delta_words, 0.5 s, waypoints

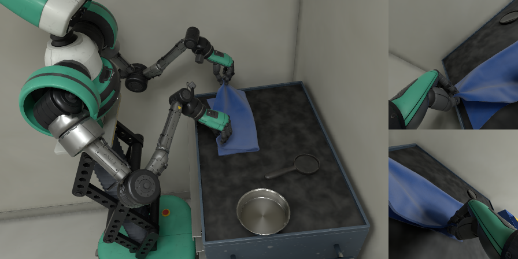R -10 853 847, 9 100 -2, 99 -9 -13, 0, tips 14 36 125, 21 50 125, 3 49 126, -13 47 122, -28 49 109. L 18 786 1078, -1 100 1, -100 -1 -4, 1, tips 15 -35 125, 22 -52 126, 4 -51 126, -12 -47 121, -28 -49 110. Camera 889, -9 69 72, 99 13 0

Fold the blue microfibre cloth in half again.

R right 30 up 40 near 10 ccw 6 tipleft 4t502520493i499490496m501494497r500501500l501501500 L right 8 up 2 near 2 close 1t501481493i498511496m500506497r500500500l500499500
